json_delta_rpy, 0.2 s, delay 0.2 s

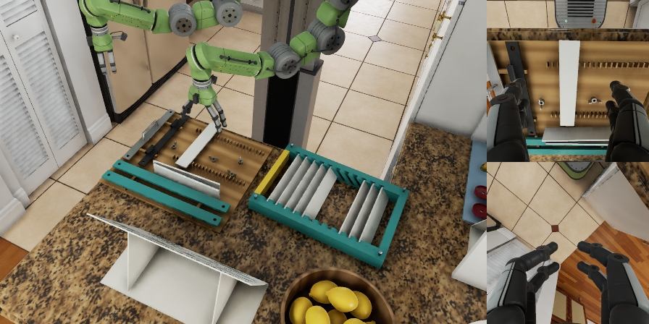R 383 -565 141, 0 0 -100, 73 68 0, 29, tips 18 -23 147, 18 23 147, -18 23 147, -18 -22 146. L 453 -106 112, 1 0 -100, 2 100 0, 126, tips 18 74 147, 18 -74 147, -18 -74 147, -18 74 147. Base. Camera 1399 477 1053, -63 -28 -72, -44 90 3

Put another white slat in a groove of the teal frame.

{"left": {"position": {"x": 0.8, "y": 0.8, "z": -14.8}, "grip": 0.93, "thumb": {"thumb_x": 0.0, "thumb_y": -9.9, "thumb_z": -0.1}, "index": {"index_x": 0.0, "index_y": 8.9, "index_z": -0.1}, "middle": {"middle_x": 0.0, "middle_y": 7.9, "middle_z": -0.1}, "ring": {"ring_x": 0.0, "ring_y": -7.9, "ring_z": -0.1}}}
